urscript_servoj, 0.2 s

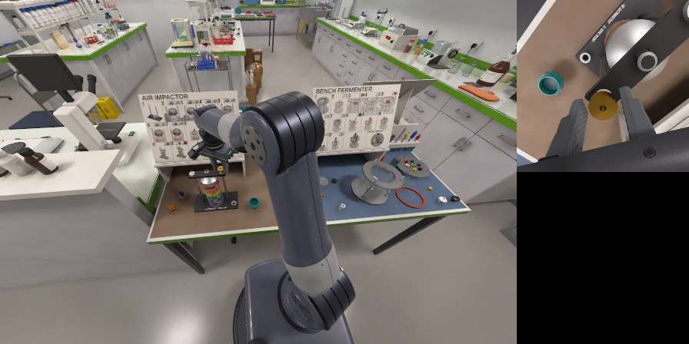R joints -30 35 73 0 72 -120, 490 245 244, 0 0 -100, 50 86 0, 37. Torso joints 528. Base. Head -6 49. Camera 19 146 751, 65 -7 -75, -11 -99 0
servoj([-0.5173, 0.6092, 1.2719, -0.0005, 1.2637, -2.0955])
rq_move(170)
set_torso([0.528])
set_base([0.000, 0.000, 0.0000])
set_head([-0.1064, 0.8545])

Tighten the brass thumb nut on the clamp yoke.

servoj([-0.5180, 0.6102, 1.2697, -0.0030, 1.2651, -2.5797])
